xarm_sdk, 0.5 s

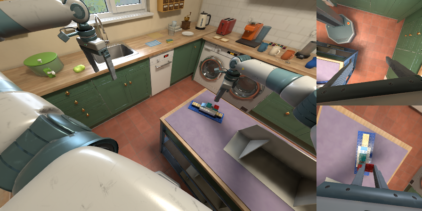R 759 -54 1002, 0 0 -100, 100 -4 0, 31. L 400 544 1204, 0 0 -100, 0 100 0, 128. Base. Camera 122 42 1538, 54 32 -78, 51 -86 0
right.set_servo_cartesian([759.5, -54.5, 1001.7, -180.0, 0.0, 87.6])
right.set_gripper_position(204)
left.set_servo_cartesian([400.2, 543.9, 1203.8, -179.9, -0.1, -179.9])
left.set_gripper_position(850)
base.move(0.0, 0.0, 0.0)

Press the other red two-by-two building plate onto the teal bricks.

right.set_servo_cartesian([728.0, -22.8, 979.5, -180.0, -0.3, 87.7])
right.set_gripper_position(7)
left.set_servo_cartesian([400.2, 543.2, 1204.0, -180.0, -0.1, -179.9])
base.move(0.0, -0.1, 0.0)
